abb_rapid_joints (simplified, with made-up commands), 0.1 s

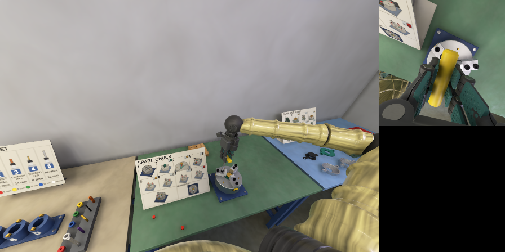R joints 131 85 44 130 90 84 45, 514 -434 264, 0 1 -100, -2 -100 -1, 20. Torso joints 788. Base. Camera 131 -37 834, 76 -33 -57, -40 -92 0
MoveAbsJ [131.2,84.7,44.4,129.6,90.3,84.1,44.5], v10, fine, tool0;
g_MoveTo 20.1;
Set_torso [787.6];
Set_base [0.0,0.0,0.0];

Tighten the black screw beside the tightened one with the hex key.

MoveAbsJ [131.6,84.7,44.1,129.6,90.4,84.4,18.7], v20, fine, tool0;
g_MoveTo 0.0;
Set_base [-0.1,0.0,0.0];
